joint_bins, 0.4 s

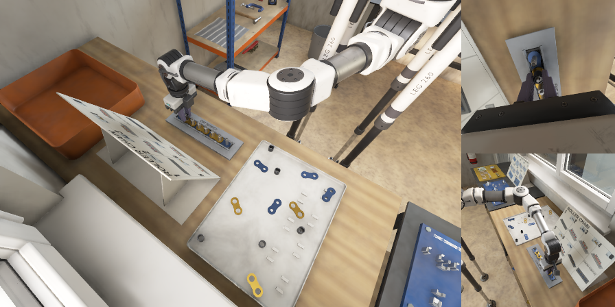R joints 14 89 103 81 89 77 -5, 587 -473 846, 0 0 -100, -100 -1 0, 18. Torso joints 679. Base. Camera 928 -23 1473, -42 -30 -86, -58 81 0

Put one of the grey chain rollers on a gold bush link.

128 126 129 127 129 127 128 0 128 128 128 128
